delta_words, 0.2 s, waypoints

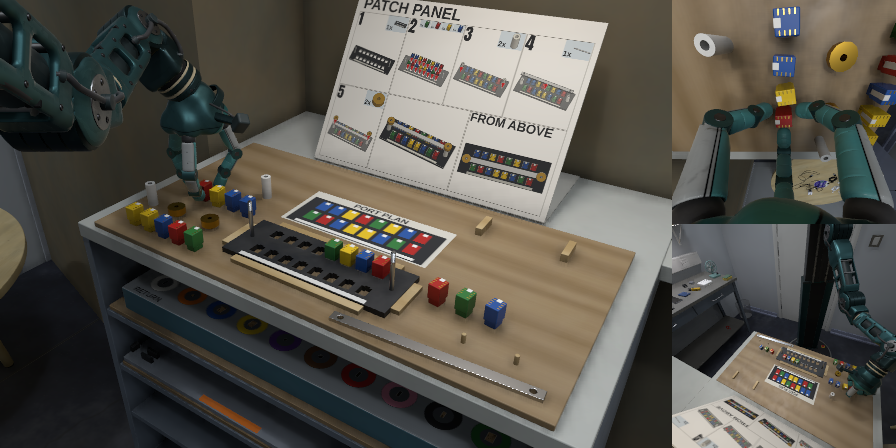R -207 429 850, 0 100 0, -90 0 -44, 31, tips 0 -24 152, 21 12 152, -19 11 152. Base. Camera 464, 0 51 86, 100 0 0

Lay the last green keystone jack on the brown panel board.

R right 1 up 16 near 1 open 2t500500500i500500500m498501501 B500500500
